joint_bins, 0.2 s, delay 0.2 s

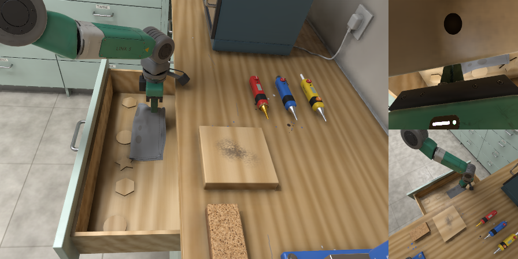R joints 102 27 -145 91 16 -69 40, 233 53 64, 0 0 -100, 0 -100 0, 4. Torso joints 418. Base. Camera 238 -593 680, 14 66 -73, 99 -7 12

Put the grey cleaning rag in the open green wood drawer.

116 122 134 114 127 135 132 3 128 128 128 128
